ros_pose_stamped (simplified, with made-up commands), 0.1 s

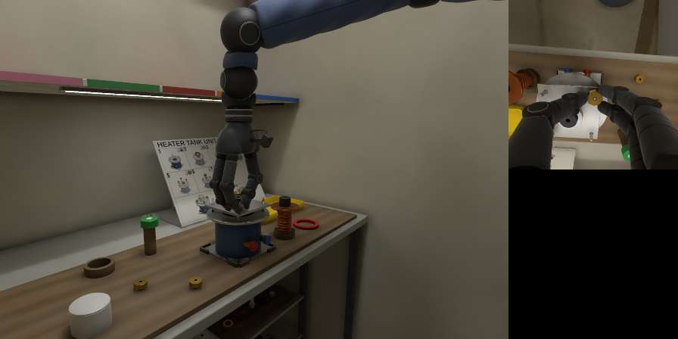R 833 -157 156, 0 0 -100, -2 100 0, 16, tips 0 -20 176, 15 18 178, -15 18 178. Base. Camera 369 310 344, 66 -73 -17, -74 -67 1
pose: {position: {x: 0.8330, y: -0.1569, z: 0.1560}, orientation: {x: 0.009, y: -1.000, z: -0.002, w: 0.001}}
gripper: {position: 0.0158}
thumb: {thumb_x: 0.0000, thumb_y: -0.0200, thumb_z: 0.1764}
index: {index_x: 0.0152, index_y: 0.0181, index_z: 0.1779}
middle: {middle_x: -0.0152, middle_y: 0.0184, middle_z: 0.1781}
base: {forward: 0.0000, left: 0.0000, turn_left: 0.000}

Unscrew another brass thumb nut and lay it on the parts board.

pose: {position: {x: 0.8337, y: -0.1564, z: 0.1562}, orientation: {x: 0.228, y: -0.974, z: 0.000, w: -0.003}}
gripper: {position: 0.0011}
thumb: {thumb_x: 0.0000, thumb_y: -0.0086, thumb_z: 0.1721}
index: {index_x: 0.0152, index_y: 0.0115, index_z: 0.1757}
middle: {middle_x: -0.0152, middle_y: 0.0103, middle_z: 0.1754}
